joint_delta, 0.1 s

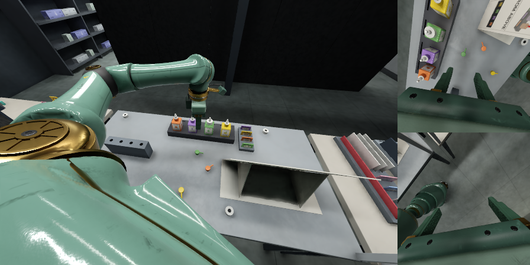R joints 109 13 67 106 23 131 8, 200 -584 439, 0 0 -100, 0 -100 0, 110. L joints 76 62 -72 115 123 -118 40, 413 303 250, -1 1 -100, -77 -64 0, 50. Torso joints 400. Base. Head 39 49. Camera 106 49 635, 51 42 -75, 63 -77 0

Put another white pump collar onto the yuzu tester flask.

L536524465551519512723500 E500500
